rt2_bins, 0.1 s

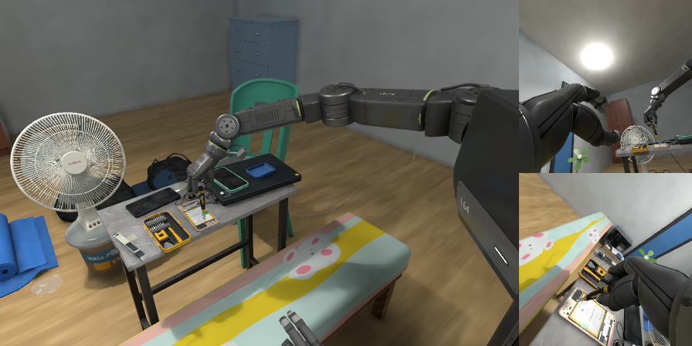R 668 -299 106, 4 1 -100, 72 69 4, 5, tips 12 31 104, 20 48 104, 5 49 105, -9 36 47, -18 35 42. L 399 81 110, 54 -82 -19, -42 -7 -90, 40, tips 13 -13 104, 20 -66 105, 5 -66 105, -9 -34 56, -18 -33 50. Camera 416 414 602, 11 -86 -50, -99 -12 0

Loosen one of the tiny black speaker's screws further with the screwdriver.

0 128 129 128 128 128 100 255 128 128 128 128 128 128 128 128 128 128 128 128 128 128 128 128 128 128 128 128 128 128 128 128 128 128 128 128 128 128 128 128 128 128 128 128 128
